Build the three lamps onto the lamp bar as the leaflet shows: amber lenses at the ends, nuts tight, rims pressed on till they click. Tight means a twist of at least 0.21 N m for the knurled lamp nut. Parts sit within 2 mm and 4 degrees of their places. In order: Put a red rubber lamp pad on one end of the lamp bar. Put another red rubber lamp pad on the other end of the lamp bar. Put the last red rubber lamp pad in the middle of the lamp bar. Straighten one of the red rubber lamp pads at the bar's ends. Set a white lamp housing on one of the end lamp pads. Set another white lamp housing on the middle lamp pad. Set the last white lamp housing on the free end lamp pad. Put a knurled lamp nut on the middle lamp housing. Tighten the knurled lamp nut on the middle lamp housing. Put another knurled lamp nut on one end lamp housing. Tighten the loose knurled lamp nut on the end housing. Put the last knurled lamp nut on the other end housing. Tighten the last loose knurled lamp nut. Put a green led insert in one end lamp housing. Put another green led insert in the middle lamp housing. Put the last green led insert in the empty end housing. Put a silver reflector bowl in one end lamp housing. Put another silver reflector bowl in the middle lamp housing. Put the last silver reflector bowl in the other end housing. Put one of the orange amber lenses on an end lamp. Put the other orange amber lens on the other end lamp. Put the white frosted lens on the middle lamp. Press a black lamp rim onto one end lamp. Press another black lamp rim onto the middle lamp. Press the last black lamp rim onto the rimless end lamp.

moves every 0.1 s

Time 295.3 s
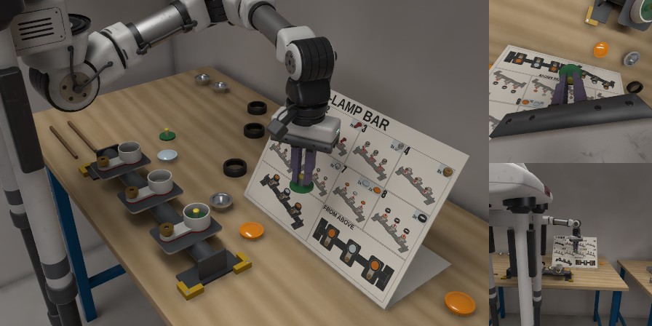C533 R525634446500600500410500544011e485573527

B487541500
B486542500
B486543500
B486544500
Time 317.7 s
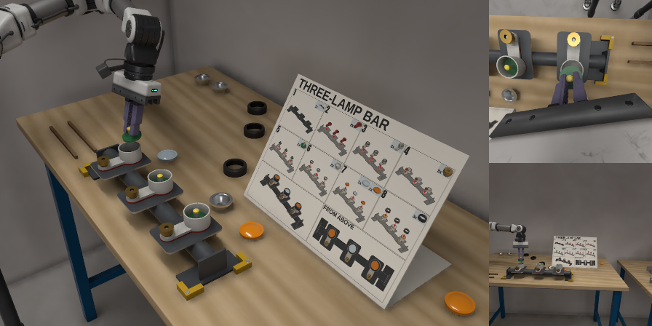C533 R435646510481595478421499562011e398588600

hold
R500500500
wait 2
R500501500
hold
R501502500
R501504500
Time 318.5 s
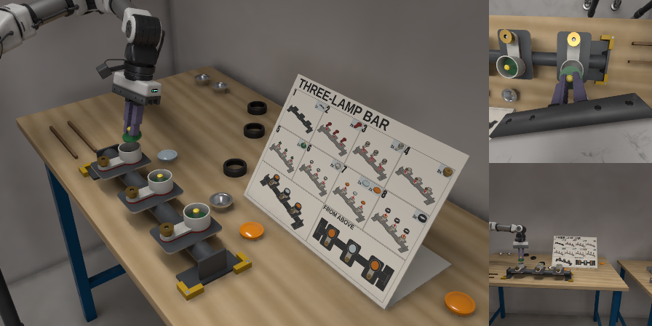C533 R435646510481595477421499562011e398588600

R500506500
R499507500
R500507501
R500507501
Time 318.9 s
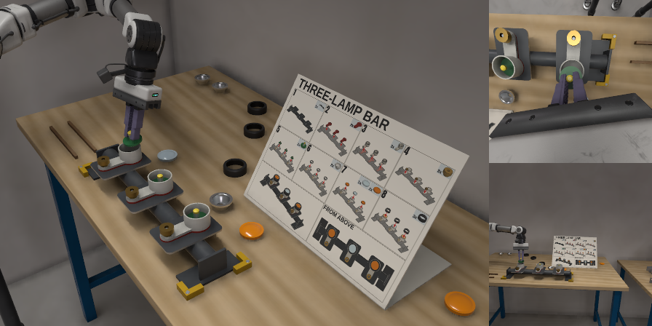C533 R435649510480595478421499562011e398589600

R500507500
R500507499
R500506499
R500505500
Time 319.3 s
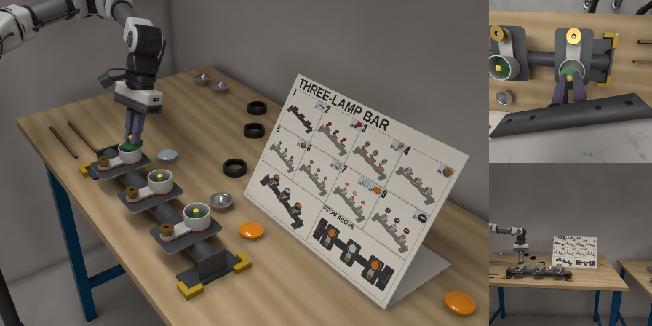C533 R435651510481595477421499562011e399591600

hold
hold
R500499500
R500494500
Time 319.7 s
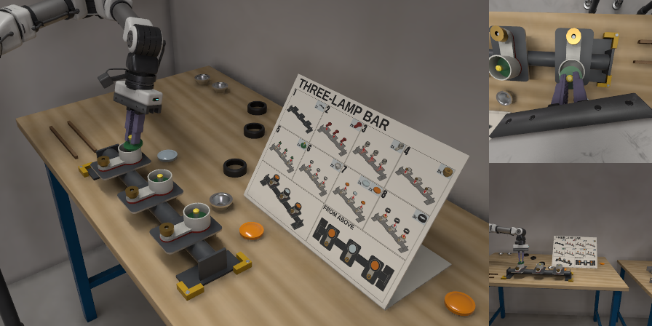C533 R435651510481595477421499562011e398591600

R500488500
R500486500
R500487500
R500488501
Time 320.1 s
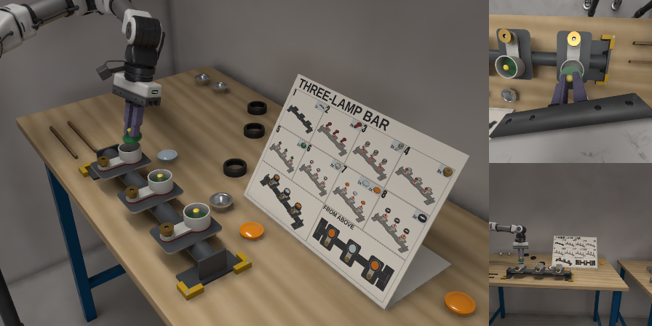C533 R435646510481596478421499562011e398588600

R500492500
hold
hold
hold
hold
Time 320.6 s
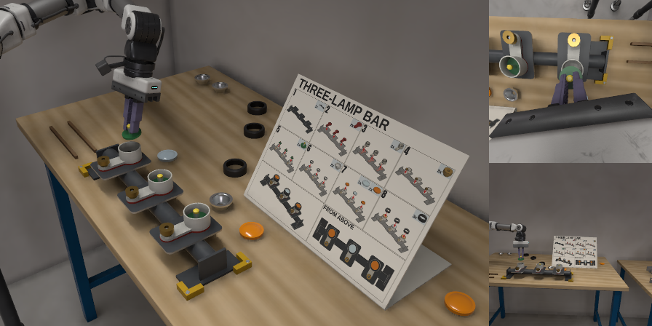C533 R435644510481595477421499562011e398587600

R499501500502500497500
R499502499504500495500
R499503499504500496500
R500504500
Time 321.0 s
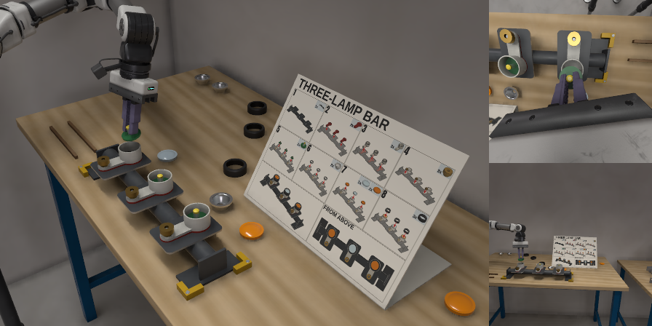C533 R434645509485597482421500562011e399585599

R500505500
R500506500
R500507500
R500507500
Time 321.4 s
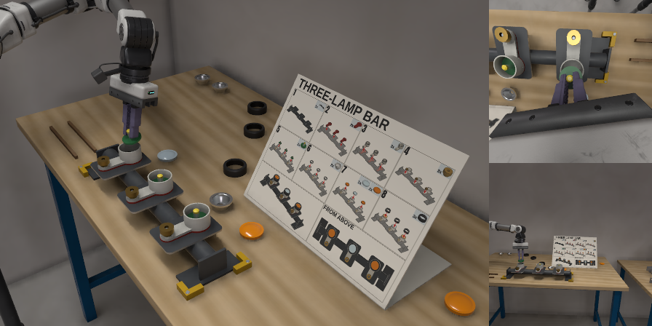C533 R434647509485597482421500562011e399586599

R500507500
R500507500
R500506500
R500505500
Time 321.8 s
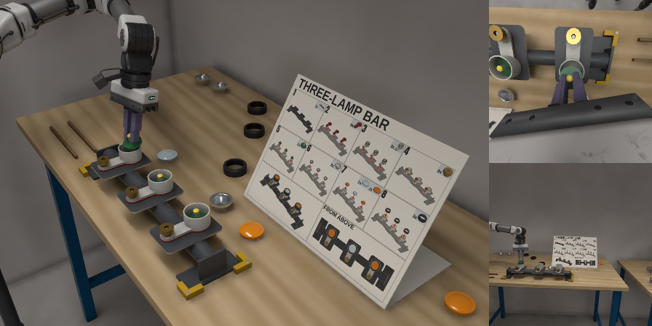C533 R434650509485597482421500562011e399587599

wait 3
R500500500500500500514
R500500500500500500506
hold
hold
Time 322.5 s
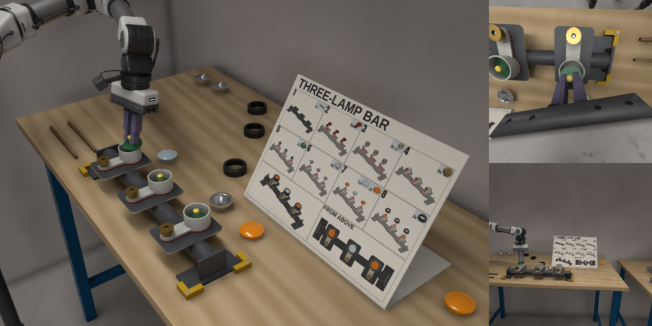C533 R434651509486597482421500562011e399587599

hold
hold
hold
hold
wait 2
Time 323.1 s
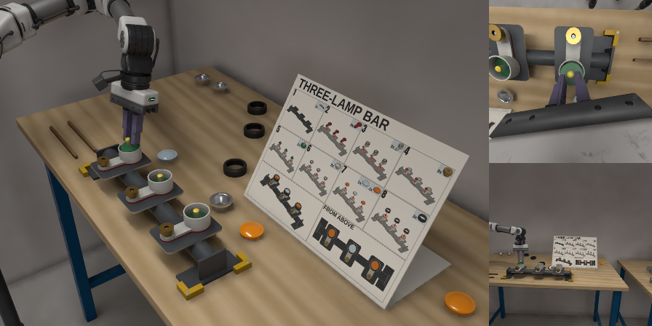C533 R434651509485597482421500562017e399587599

R500500500503500498507
R499500499506500495500
R498501499509500492500
R498501499511500490500
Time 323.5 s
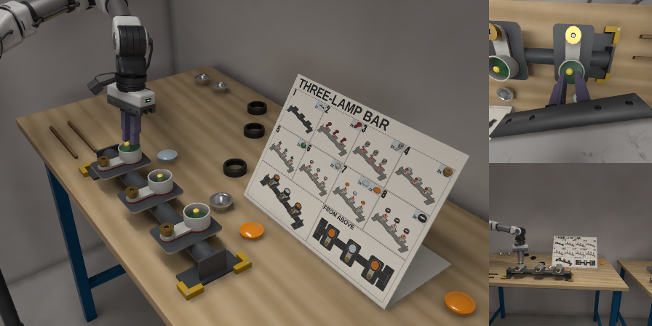C533 R434651509492599490421500562017e401583597

R498500500512500489500
R498500499512500489500
R499500499512500490500
R499501500510500491500
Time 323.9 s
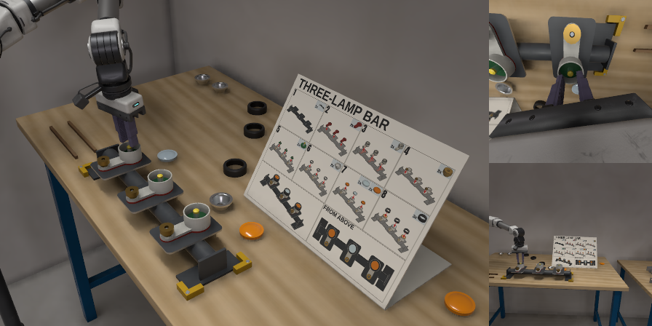C533 R433651509508599508421501562024e406573589

R499501500507500493500
R499500500505500496500
hold
hold
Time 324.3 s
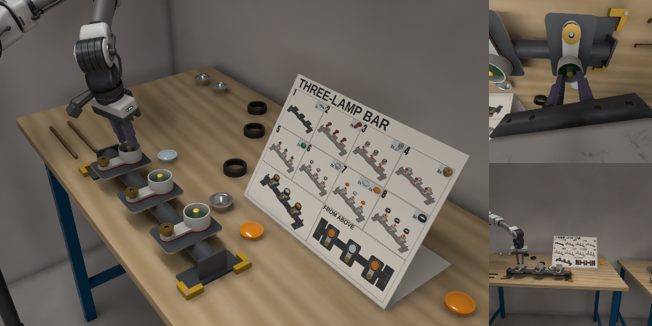C533 R433651509515598516422502562024e409569585

R500500500500500500500
R500500500500500500476
hold
hold
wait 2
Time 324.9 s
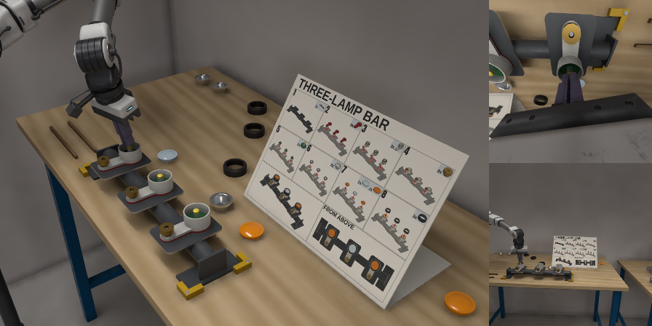C533 R433651509515598516422502562000e409569585

hold
hold
hold
R500491502e497506507
R501483506500500500540e494513513
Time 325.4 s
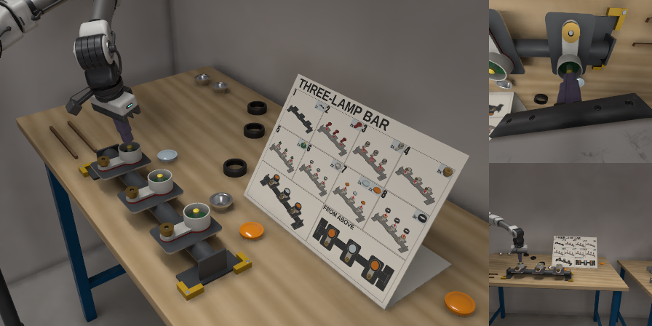C533 R433648510515598516422502562000e408572587

R504480517499500501540e483508520
R507482527499499501540e473500526
R509485538499498501540
R511490545499498501540
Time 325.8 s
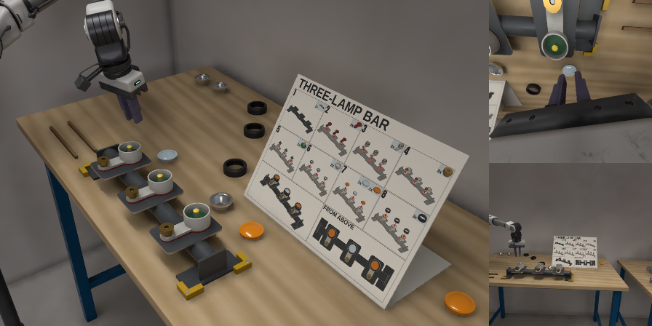C533 R436641523513598515420501561025e398572596

R512495549498499501540
R512498550498498501538
R511500550499498501500
R512502549499498502500
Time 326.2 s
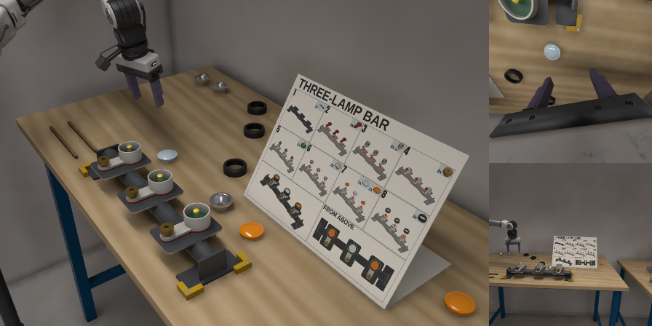C533 R441641545511599512419502559070e380575607

R512504549499497502500
R512505550499497501500
R512505550499497501500
R512506549499497501500
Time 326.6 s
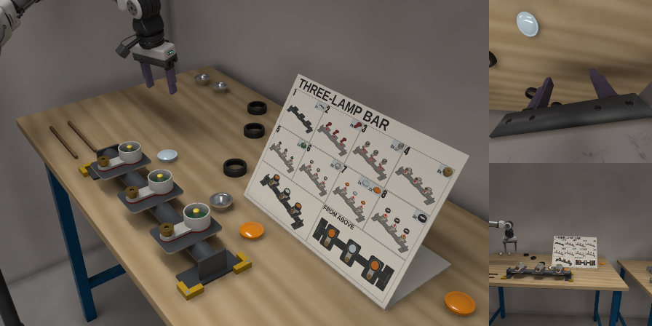C533 R446643567508599510416501555070e368579612

R512507549499497501500
R512508549499497501500
R511509550499497501500
R512509549499497501500
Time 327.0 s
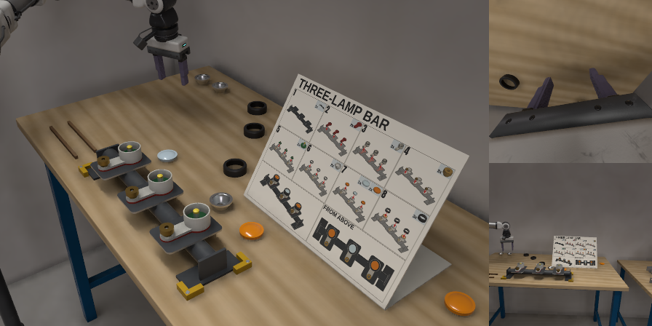C533 R450647588505600508414500551070e362583614

R512508549499496501500
R512509549498496501500
R512509549498497500500
R512509549499497500500
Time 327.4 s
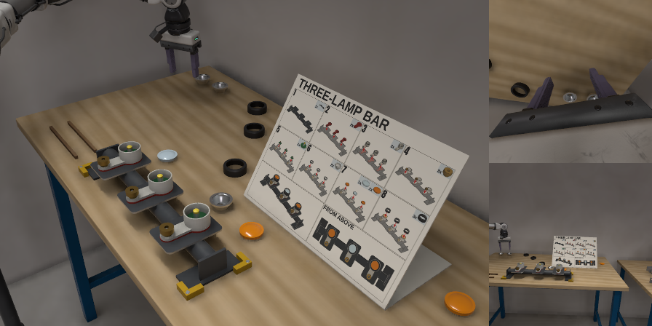C533 R455650610503600505412501547070e362587615

R512509549499497501500
R512509549499497501500
R513510549499497500500
R512512548499497500500
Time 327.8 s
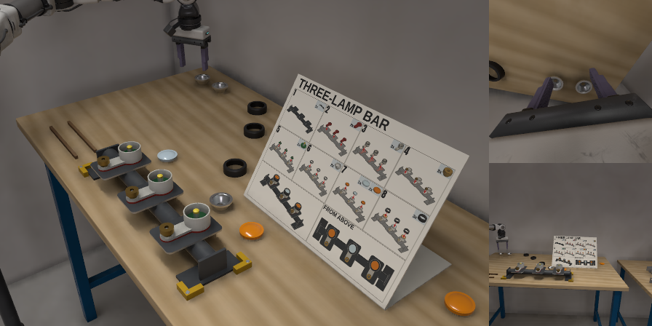C533 R460655632502600502410501543070e369592614

R512514545499498501500
R511516541499498501500
R509519531
R506520522500499500500
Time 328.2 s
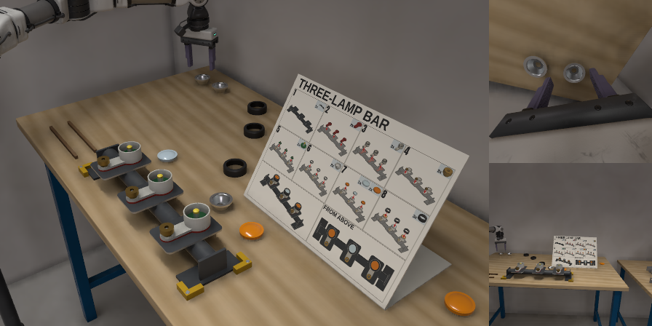C533 R463663647500600500409500540070e380597610

R504518512
R503513505
R501508501
hold
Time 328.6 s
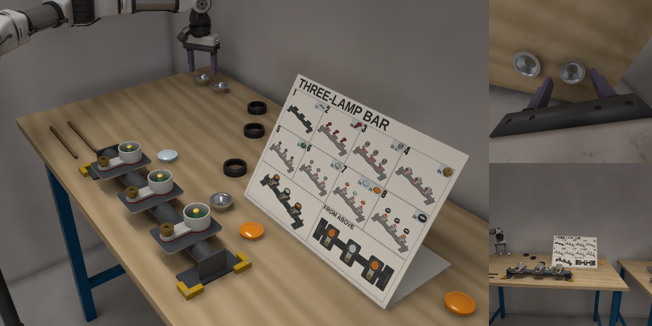C533 R464668650500600500408500540070e383601609

hold
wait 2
R499505501
R498510501
R498512501
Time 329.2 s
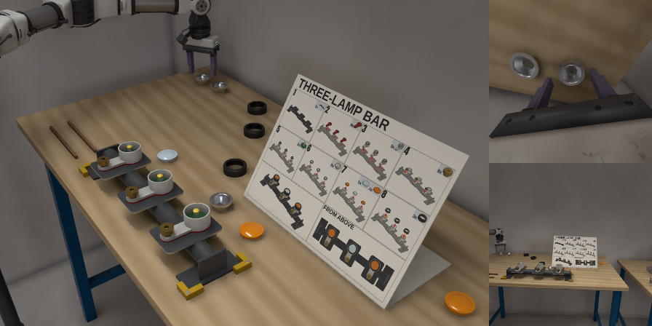C533 R463670650500600500408500540070e383602609

R499509500
R499505500
hold
hold
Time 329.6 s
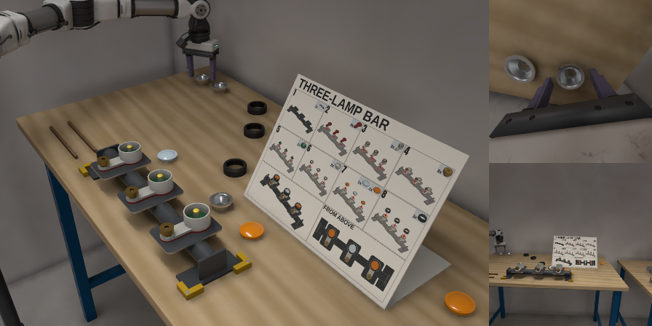C533 R463672650500600500408500540070e382603609

R500500500500499500460
R500500500500499500460
R500500500500500500460
hold
